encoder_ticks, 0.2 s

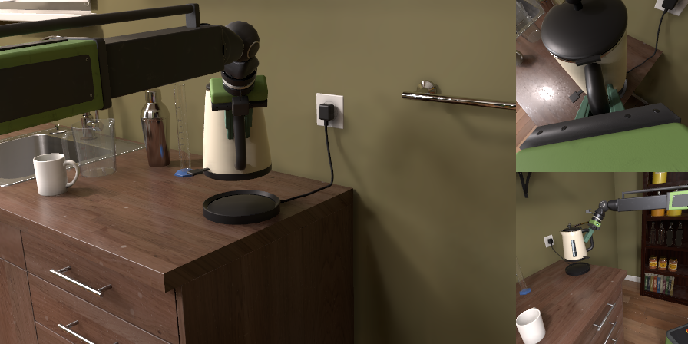R joints -54 256 26 -62 -47, 494 784 1121, -4 60 -80, 100 7 0, 24. Torso joints 827. Camera 488 -628 1456, 3 96 -29, 100 -4 -5
1432,256,2342,1339,1518,24,827

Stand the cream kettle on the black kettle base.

1440,252,2364,1350,1502,0,827
